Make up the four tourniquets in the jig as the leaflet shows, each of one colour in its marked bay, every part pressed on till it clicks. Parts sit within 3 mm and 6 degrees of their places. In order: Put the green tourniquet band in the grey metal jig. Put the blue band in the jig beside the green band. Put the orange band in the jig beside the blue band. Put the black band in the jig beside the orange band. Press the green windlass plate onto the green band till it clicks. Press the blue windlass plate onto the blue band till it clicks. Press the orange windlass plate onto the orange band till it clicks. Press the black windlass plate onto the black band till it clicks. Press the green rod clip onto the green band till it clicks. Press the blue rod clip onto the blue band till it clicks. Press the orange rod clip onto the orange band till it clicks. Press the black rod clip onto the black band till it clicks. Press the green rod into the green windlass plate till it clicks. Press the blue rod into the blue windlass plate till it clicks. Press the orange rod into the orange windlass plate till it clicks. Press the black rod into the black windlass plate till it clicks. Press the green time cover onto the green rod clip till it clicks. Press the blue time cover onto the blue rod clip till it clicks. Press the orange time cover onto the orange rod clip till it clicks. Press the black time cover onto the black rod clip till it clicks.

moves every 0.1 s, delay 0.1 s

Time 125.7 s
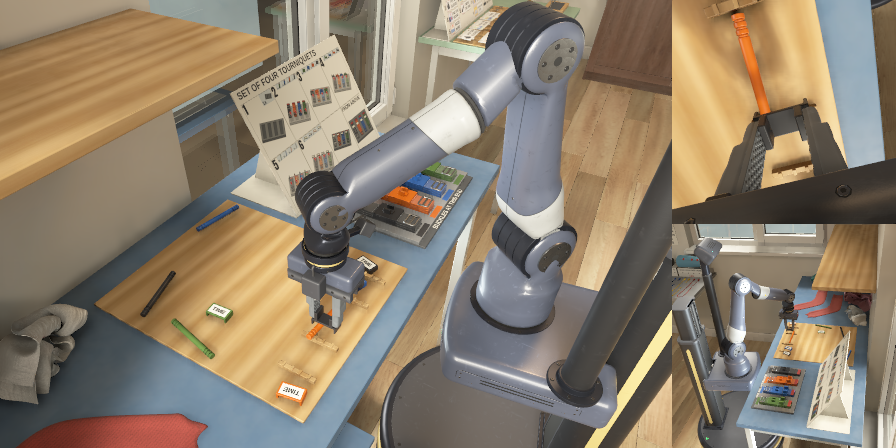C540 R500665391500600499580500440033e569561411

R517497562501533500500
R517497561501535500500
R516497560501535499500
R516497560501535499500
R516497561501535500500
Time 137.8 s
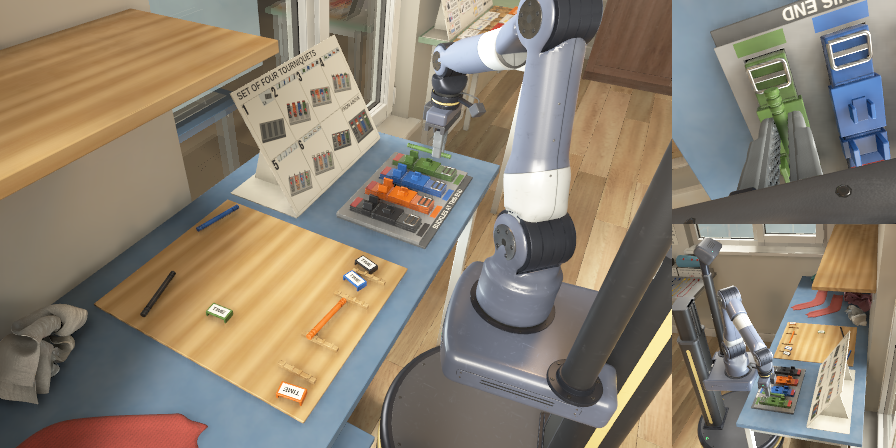C540 R566663510500600500448500415010e585561439

hold
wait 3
R500500499
R499501499
hold
hold
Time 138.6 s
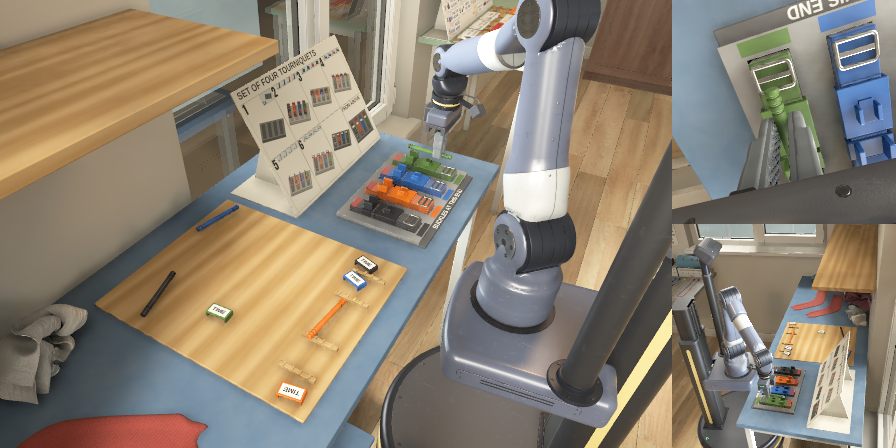C540 R566664510500600500448500415010e585561440

hold
R500504500
R500508500500499501500
R500511500
R500512500
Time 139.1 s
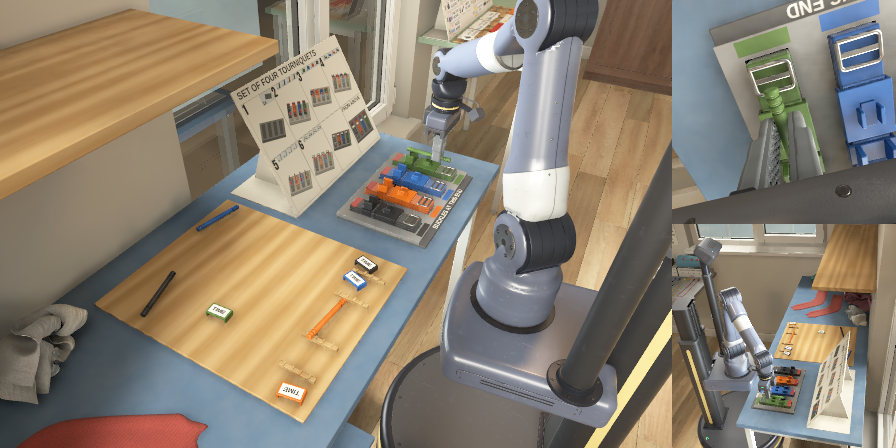C540 R566666510499600500449499414010e584562441

R500511500
R501509500
R501507500
R500504500
R500499500
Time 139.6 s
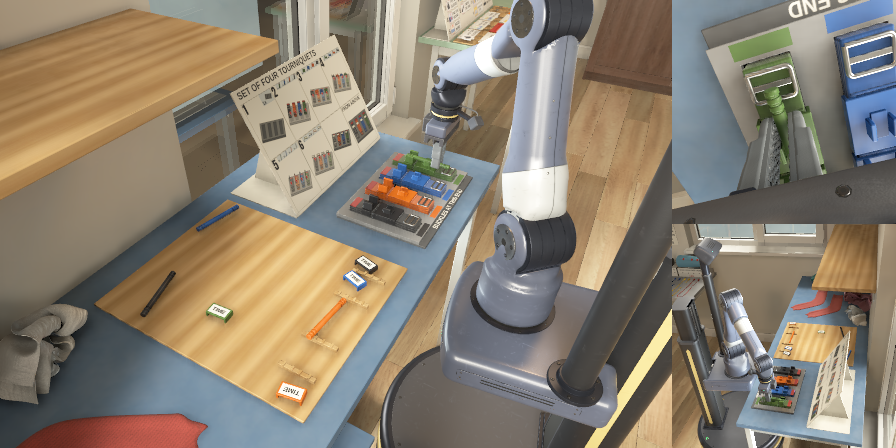C540 R566671510499600500449500414010e584563444

R500494500
R500494500
hold
hold
R500502500
R501504500
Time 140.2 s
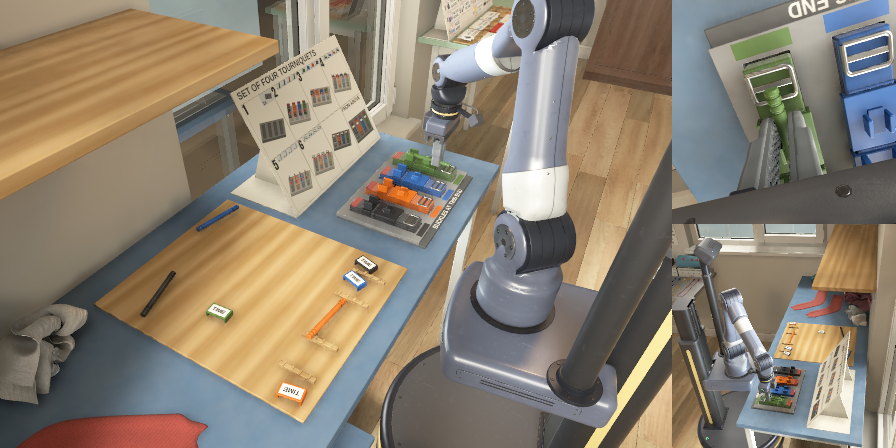C540 R566669510499600500449499414010e584562443

R501503500
R500501500500500500515
R500500500500500500511
hold
hold
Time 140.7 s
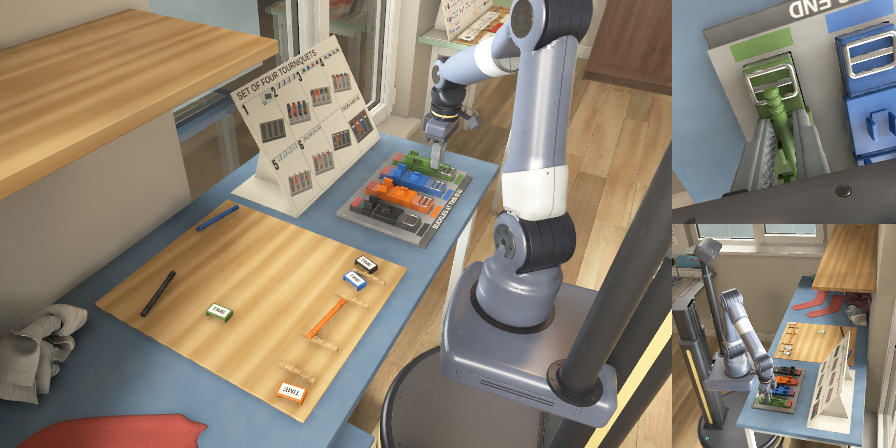C540 R566671510499600500449499414021e584563444

R500498499
R499490499
R497482497500501500500
R485478490500505500500
R471479481500509500500
